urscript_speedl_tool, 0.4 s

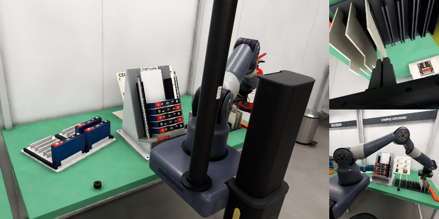R 418 575 1451, -31 84 44, -81 0 -58, 2. Base. Camera 704, 3 40 92, 100 -8 0

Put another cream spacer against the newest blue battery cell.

speedl(in_tool([-0.055, 0.000, -0.085, 0.00, 0.00, 0.00]), a=5)
rq_move(255)
set_base([0.000, 0.000, 0.000])
